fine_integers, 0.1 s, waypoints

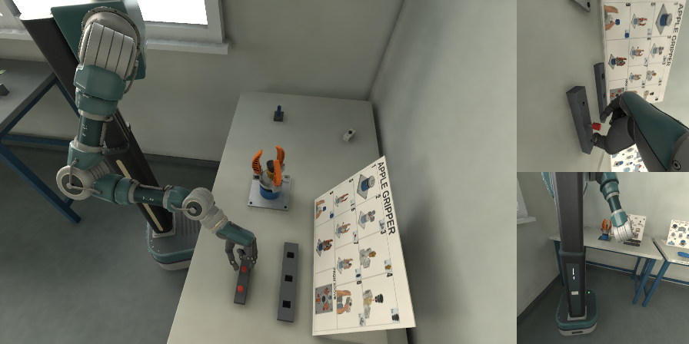R 282 -543 855, -6 -70 -71, 100 -9 0, 16, tips 15 25 124, 15 67 126, 6 43 74, -10 40 66, -22 39 59. Base. Camera 269 -827 1653, 12 60 -79, 98 -21 -1
28184,-54270,85512,18514,16920,-7642,1555,1525,2483,12409,1544,6743,12556,594,4332,7410,-1010,4040,6591,-2171,3907,5929,0,0,0

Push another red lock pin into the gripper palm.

28130,-54599,84680,18494,16986,-7626,852,1526,2917,12412,1548,5983,12563,578,4368,7381,-982,4022,6514,-2148,3898,5929,-5,-9,-8
